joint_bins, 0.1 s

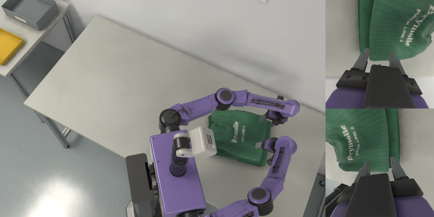R joints 100 -8 58 49 -17 -77 1, 550 115 945, -16 33 -93, 86 -42 -29, 60. L joints 87 20 85 42 -44 -126 -51, 617 253 945, -26 13 -96, -86 42 29, 61. Torso joints 779. Base. Camera -94 -371 2582, 9 44 -89, 98 -20 1

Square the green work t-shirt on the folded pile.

126 127 128 126 127 129 127 164 127 126 128 124 126 130 125 165 128 128 128 128
